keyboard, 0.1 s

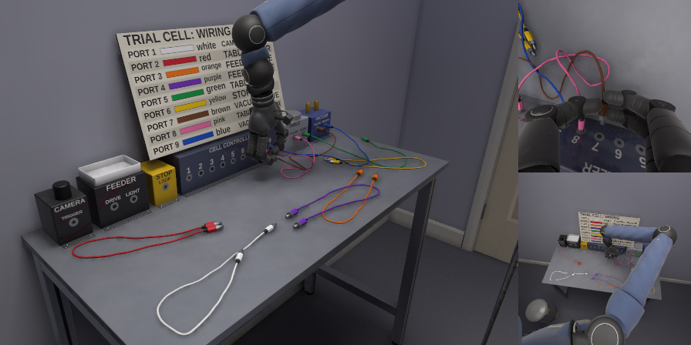R 39 451 1097, 15 97 19, -61 24 -75, 3, tips 0 -15 158, 15 7 160, -15 13 160. Camera 505, 0 41 91, 100 0 0

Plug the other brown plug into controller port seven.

> a4 f3 w6 e1 x3
